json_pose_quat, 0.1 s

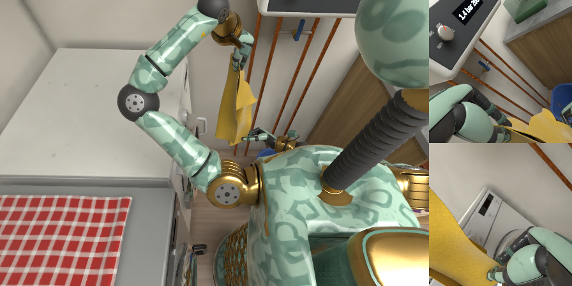R 352 105 784, -22 97 5, 92 23 -30, 0, tips 12 33 105, 14 44 106, 5 38 53. L 369 150 1070, 1 0 -100, -79 62 -1, 0, tips 6 -32 104, 15 -40 104, 5 -37 52. Camera -115 217 1439, 56 -1 -83, 1 -100 2
{"right": {"position": [0.352, 0.105, 0.784], "rotation": [0.629, -0.508, -0.467, -0.358], "gripper": 0.000, "thumb": [0.012, 0.033, 0.105], "index": [0.014, 0.044, 0.106], "middle": [0.005, 0.038, 0.053]}, "left": {"position": [0.369, 0.150, 1.070], "rotation": [0.003, -0.438, 0.899, -0.002], "gripper": 0.000, "thumb": [0.006, -0.032, 0.104], "index": [0.015, -0.040, 0.104], "middle": [0.005, -0.037, 0.052]}}

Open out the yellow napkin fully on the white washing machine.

{"right": {"thumb": [0.015, 0.054, 0.097], "index": [0.018, 0.025, 0.097]}, "left": {"thumb": [0.015, -0.054, 0.096], "index": [0.018, -0.020, 0.094], "middle": [0.005, -0.038, 0.053]}}
